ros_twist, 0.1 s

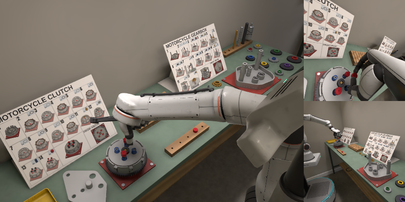R 496 284 985, 1 -1 -100, 95 -31 1, 6, tips 24 46 155, 25 83 156, 9 63 89, -14 60 80, -31 60 72. Base. Camera -198 437 1727, 74 -26 -63, -34 -94 -1

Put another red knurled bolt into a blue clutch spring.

twist: {linear: {x: -0.011, y: 0.145, z: -0.080}, angular: {x: 0.00, y: 0.00, z: 0.00}}
gripper: {position: 0.000}
thumb: {thumb_x: 0.000, thumb_y: 0.000, thumb_z: 0.000}
index: {index_x: 0.000, index_y: 0.000, index_z: 0.000}
middle: {middle_x: 0.000, middle_y: 0.000, middle_z: 0.000}
ring: {ring_x: 0.000, ring_y: 0.000, ring_z: 0.000}
little: {little_x: 0.000, little_y: 0.000, little_z: 0.000}
cmd_vel: {linear: {x: 0.000, y: 0.000}, angular: {z: 0.00}}
